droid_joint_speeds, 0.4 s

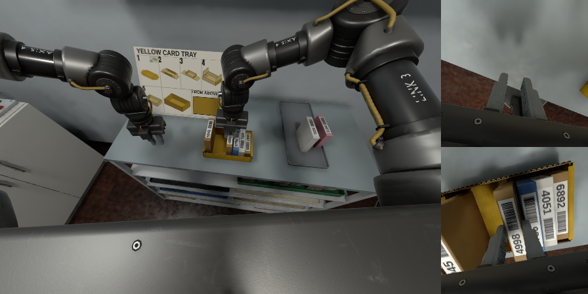R joints 104 7 -113 103 -66 9 14, 481 -63 95, 0 0 -100, -16 -99 0, 24. L joints 108 32 -120 118 -65 4 -5, 462 231 97, 0 0 -100, 3 -100 0, 22. Torso joints 745. Base. Head -3 58. Camera 119 -4 586, 53 -3 -85, -5 -100 0

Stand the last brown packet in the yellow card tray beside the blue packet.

[-0.02, 0.02, -0.01, 0.01, 0.01, -0.02, -0.01, 0.83, 0.00, 0.00, 0.00, -0.01, 0.00, 0.00, 0.00, 0.80, 0.000, 0.000, 0.000, 0.000, 0.00, 0.00]
